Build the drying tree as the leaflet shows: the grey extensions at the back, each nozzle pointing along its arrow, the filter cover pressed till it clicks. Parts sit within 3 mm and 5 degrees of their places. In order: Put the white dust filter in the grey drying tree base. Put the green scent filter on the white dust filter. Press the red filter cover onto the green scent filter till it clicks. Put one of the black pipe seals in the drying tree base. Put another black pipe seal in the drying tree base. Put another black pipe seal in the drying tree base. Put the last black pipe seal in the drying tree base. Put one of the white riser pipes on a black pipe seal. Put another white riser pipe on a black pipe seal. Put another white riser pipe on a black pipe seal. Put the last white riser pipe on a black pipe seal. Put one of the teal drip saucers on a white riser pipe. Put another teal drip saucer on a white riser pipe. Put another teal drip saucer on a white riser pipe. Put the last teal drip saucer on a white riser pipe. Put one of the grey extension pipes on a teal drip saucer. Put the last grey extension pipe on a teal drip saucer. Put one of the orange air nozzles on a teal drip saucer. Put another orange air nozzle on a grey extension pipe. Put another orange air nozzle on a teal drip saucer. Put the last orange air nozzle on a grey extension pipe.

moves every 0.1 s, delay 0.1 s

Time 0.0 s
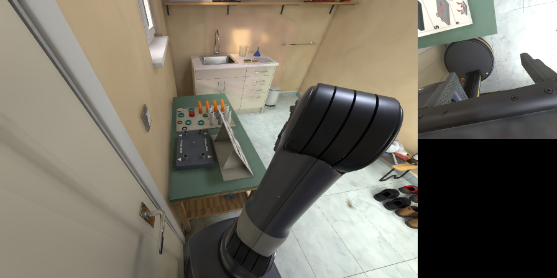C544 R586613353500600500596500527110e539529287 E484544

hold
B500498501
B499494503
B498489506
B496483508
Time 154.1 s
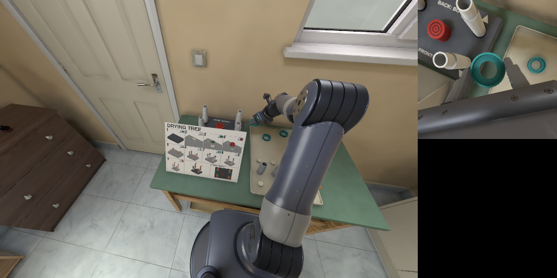C550 R565642402479588542590500545057e558543308 E510551

R457484529500507500500
R458484528501508501500
R458483528501508501500
R458484528500507500500
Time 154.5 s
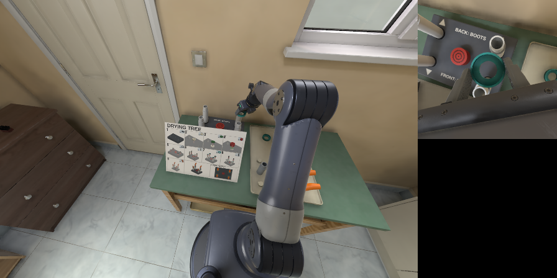C551 R546635415484588544594500534057e549545312 E510551

R457485529500507500500
R457487529500507500500
R457491528501506500500
R458497527501505501500
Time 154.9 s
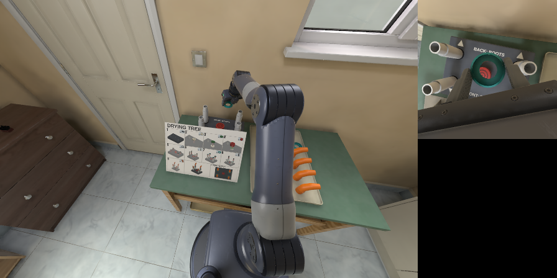C551 R527629428489589545597500524057e539551319 E510551

R464507524501504501500
R472516518500503500500
R484519510501502500500
R494517503
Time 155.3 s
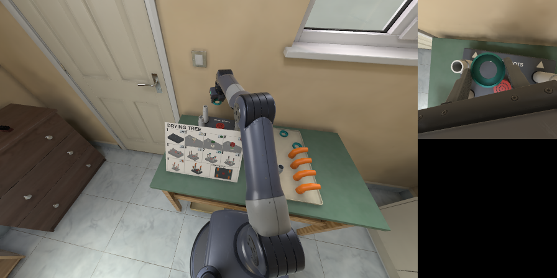C551 R513634438492589546598500518057e531563328 E510551

R500509500
hold
hold
hold
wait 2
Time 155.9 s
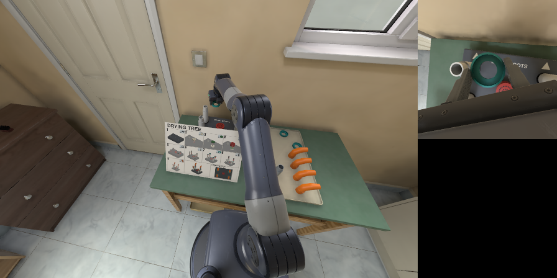C551 R512637439492588547598500518057e530565329 E510551

R502498498
hold
hold
hold
R489501500
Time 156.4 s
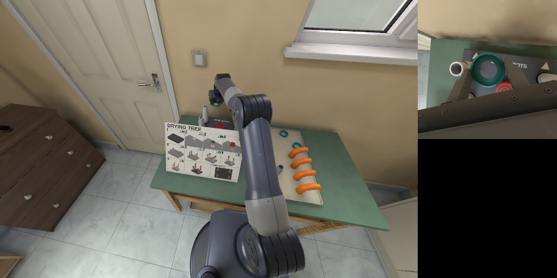C551 R512637438492588547598500518057e530565329 E510551

R476502501
R467504502
R467505502
R474505501
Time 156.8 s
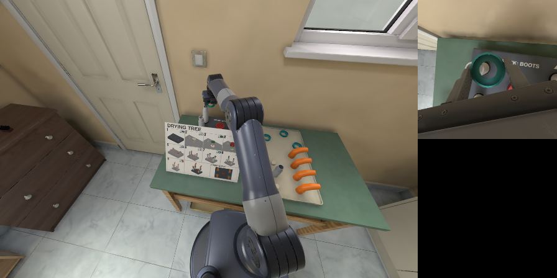C551 R501639440492588547598500518057e525568331 E510551

R483505500
R493504499
R498504499
R501506499
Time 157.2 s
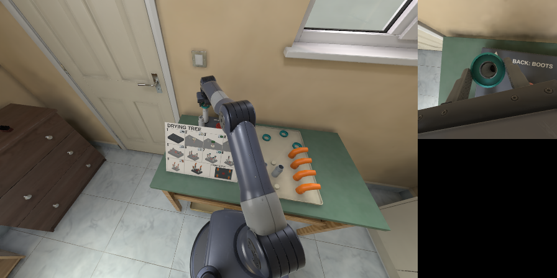C551 R495641440492588547598500518057e521572332 E510551

R501509499
R501512499
R501514499
R501513498
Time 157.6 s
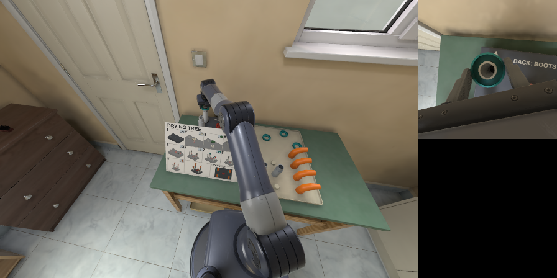C551 R495646440492588547598500518057e521573333 E510551

R501509499
R500504499
hold
hold
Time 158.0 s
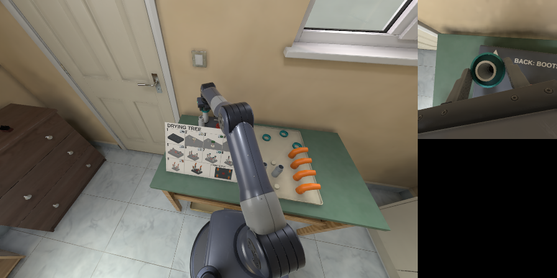C551 R495650440492588547598500518057e521575333 E510551

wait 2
R501499499500500500514
R501499499500500500513
R501499499
hold
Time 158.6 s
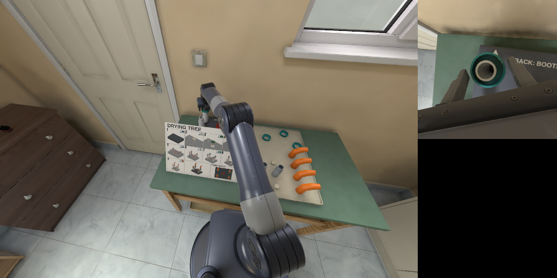C551 R495650440492588547598500518070e521575333 E510551

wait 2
R501488499
R502477498
R511472496499501500500
R522473493498502500505
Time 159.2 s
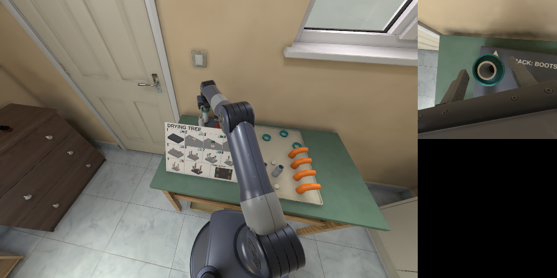C551 R495645440492588547598500518070e521573332 E510551

R536479490497502500500
R548487487496503500500
R552495486496504500497
R553499485496505499500
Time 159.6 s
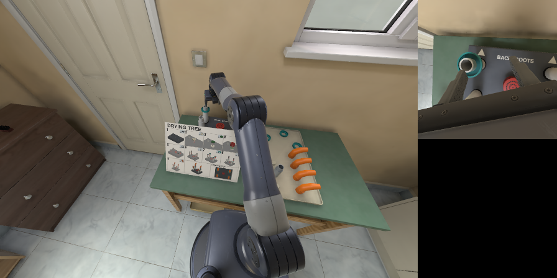C551 R509637436493590543599500514075e528565329 E510551

R553502484495505499500
R554502484494505499500
R553502485494505500500
R553503485494506500500
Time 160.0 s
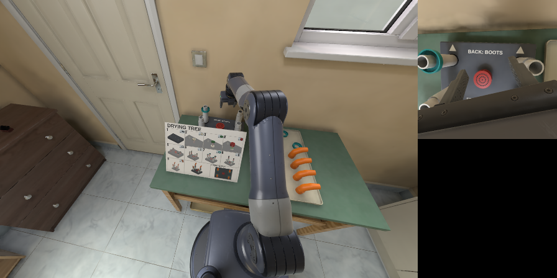C551 R532637430497593537600500507072e538559326 E510551

R553502485495506500500
R553502484495506499500
R554502484494506499500
R553502485494505500500
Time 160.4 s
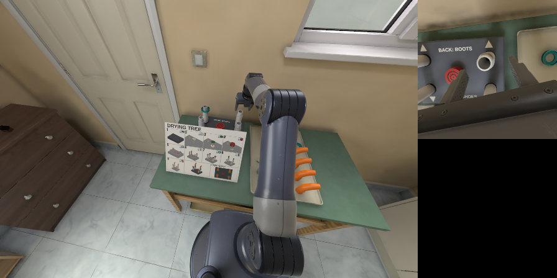C551 R555639423500596530600500498072e548558325 E510551

R551504486495505500500
R551506485495505500500
R552509485495505500500
R550513486495505501500
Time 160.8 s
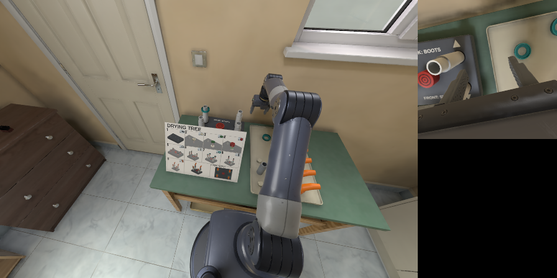C551 R578641417502598521600500491072e558560325 E510551

R547520487496504501500
R540528488497503500500
R528536491498502499500
R516543495499502499500
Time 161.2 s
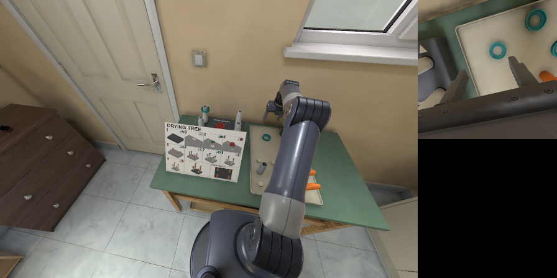C551 R599650411502599515599501484072e569566327 E510551

R507549498
R502551499500500500500
R500548499
R500542499
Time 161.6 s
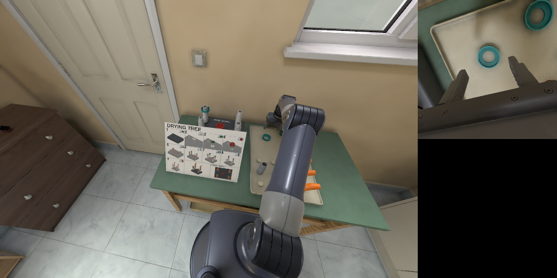C551 R603671410502599514599500483072e572576331 E510551

R500531499
R500520500
R500509500
hold
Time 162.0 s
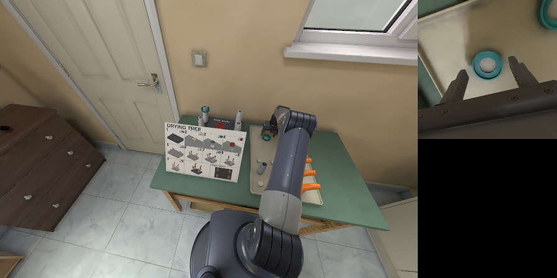C551 R603686410502599514599500483072e574584334 E510551

hold
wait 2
R499499499
hold
hold
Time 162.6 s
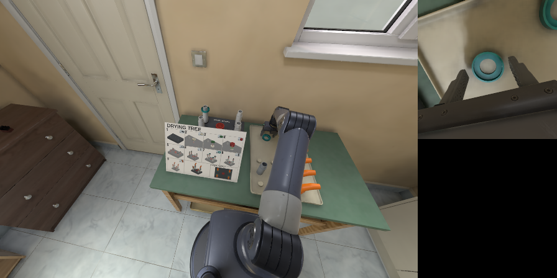C551 R603686410502599514599500483072e574585334 E510551

hold
R500501499
R500503499
R500505499
R500505499
